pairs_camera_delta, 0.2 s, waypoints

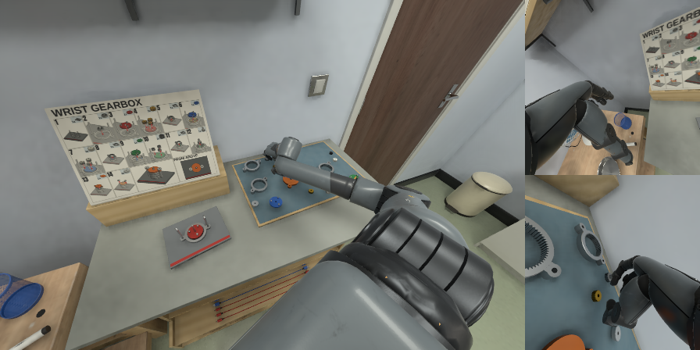R 62 -66 849, 26 38 89, -68 -59 45, 14, tips 17 25 108, 26 68 109, 6 44 74, -13 40 66. L -438 35 205, 0 71 71, 88 33 -34, 96, tips 17 13 122, 29 -106 123, 6 -107 125, -18 -107 121. Base. Head -38 45. Camera 601, 0 -71 -71

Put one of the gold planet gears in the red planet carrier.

R: position x=+1 y=+12 z=+14 grip=+1 thumb thumb_x=+0 thumb_y=+0 thumb_z=+0 index index_x=+0 index_y=+1 index_z=+0 middle middle_x=+0 middle_y=+0 middle_z=+0 ring ring_x=+0 ring_y=+1 ring_z=+0 | L: position x=+0 y=+0 z=+0 rotation rx=+0.0 ry=+0.1 rz=+0.1 | base forward=+0 left=+0 turn_left=+0.0
